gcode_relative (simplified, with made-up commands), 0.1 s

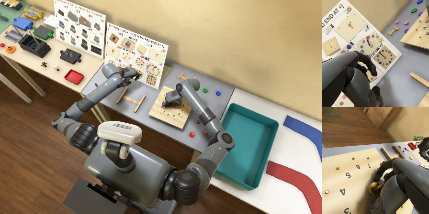R 524 57 43, 1 -2 -100, -47 88 -2, 18, tips 17 23 107, 26 71 109, 6 44 75, -13 40 66. L 530 330 109, 0 0 -100, -96 27 0, 12, tips 17 -27 107, 26 -66 109, 6 -44 75, -13 -40 67. Base. Camera -41 -221 1283, 38 24 -89, 48 -88 -4

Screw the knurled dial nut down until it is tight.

T1 G91 G1 X-0.7 Y0.0 Z0.7 A0.0 B0.0 C0.9 S18.0
T2 G91 G1 X0.0 Y0.0 Z0.0 A0.0 B0.0 C0.0 S11.8
